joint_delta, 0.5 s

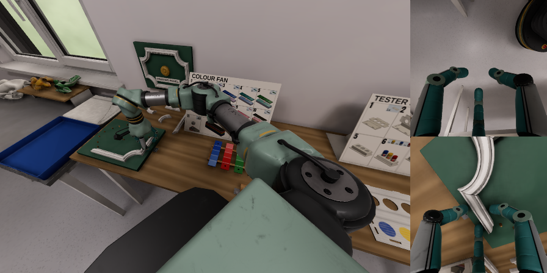R joints 83 19 -89 73 -129 105 -135, 587 -103 34, 0 0 -100, 91 -41 0, 45, tips 0 -31 146, 27 16 146, -26 15 146. L joints 90 61 -93 76 -122 104 -140, 524 482 71, 0 0 -100, -54 -84 0, 45, tips 0 30 147, 26 -15 146, -26 -15 146. Torso joints 307. Base. Head -39 47. Camera 88 -48 541, 52 -43 -73, -63 -78 0

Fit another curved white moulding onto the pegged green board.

R513607538667478572712499t500500500i499500500m500500500 L496500501501500496503501t500501500i500500500m500500500 T503 B500500500
